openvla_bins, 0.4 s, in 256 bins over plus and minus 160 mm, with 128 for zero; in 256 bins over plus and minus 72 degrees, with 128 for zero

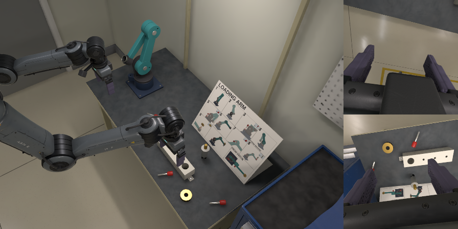R -1 146 1080, 0 62 79, -60 -63 49, 94. L -299 -133 1279, 0 62 79, 60 63 -49, 94. Base. Camera 1264, 0 -62 -79

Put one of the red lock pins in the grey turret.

128 128 128 128 128 128 255 128 128 128 128 128 128 255 187 123 147
